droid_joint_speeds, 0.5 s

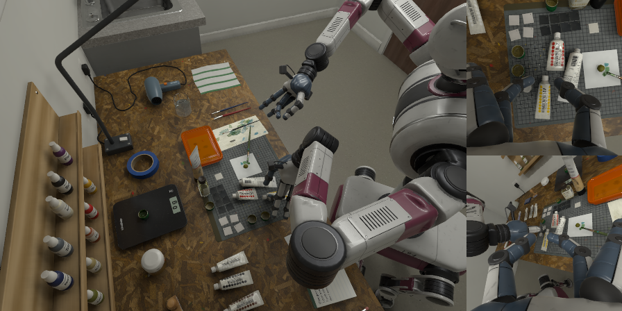R joints 141 34 57 118 24 -5 27, 571 69 210, 16 90 -40, 72 -39 -58, 17, tips 0 -23 144, 23 102 129, 0 12 144, -23 102 129. L joints 119 55 77 140 59 99 31, 526 267 76, 42 31 -85, 58 -81 -1, 32, tips 0 26 145, 23 -100 132, 0 -24 146, -23 -101 131. Torso joints 90. Camera 439 703 842, 26 -53 -80, -90 -43 -1

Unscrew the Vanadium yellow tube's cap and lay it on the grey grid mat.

[-0.05, -0.07, 0.03, -0.01, 0.02, 0.10, 0.01, 0.84, 0.000, 0.005, 0.000, 0.000, 0.000, -0.001, 0.000, 0.002, 0.001, 0.000, 0.000, -0.001, -0.08, -0.07, -0.06, -0.02, -0.07, -0.02, 0.10, 0.74, 0.000, 0.000, 0.000, 0.000, 0.000, 0.000, 0.000, 0.000, 0.000, 0.000, 0.000, 0.000, 0.000]
